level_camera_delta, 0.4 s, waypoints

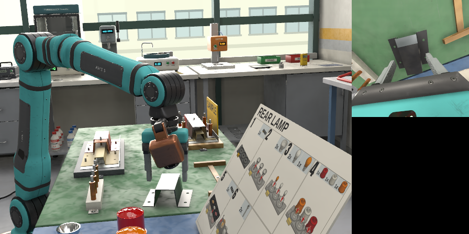R -38 381 1048, 0 100 0, 99 1 -12, 80. Camera 442, -1 21 98, 100 4 0

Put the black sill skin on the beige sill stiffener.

R500531500500500500500
